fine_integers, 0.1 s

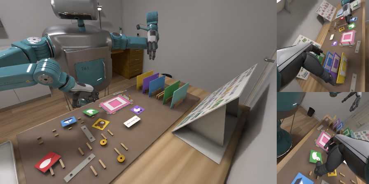R 437 -174 868, -4 1 -100, 9 100 0, 35, tips 15 12 111, 15 81 112, 6 44 74. L 442 257 1032, 0 -1 -100, -76 65 0, 96, tips 15 12 123, 21 -106 124, 4 -106 125. Base. Camera 934 -351 1230, -59 62 -52, 71 70 4
43693,-17354,86766,-1360,-30969,-75,3530,1539,1223,11055,1518,8143,11201,617,4363,7410,44164,25657,103160,13209,-28480,87,9600,1518,1196,12311,2117,-10564,12424,410,-10618,12530,0,0,0

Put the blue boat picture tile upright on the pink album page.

42981,-22377,86035,-1645,-31132,-10,3530,1532,1214,11060,1515,8133,11158,618,4379,7339,44178,25679,103178,13213,-28482,67,9600,1516,1193,12311,2122,-10561,12426,410,-10614,12531,-7,7,1
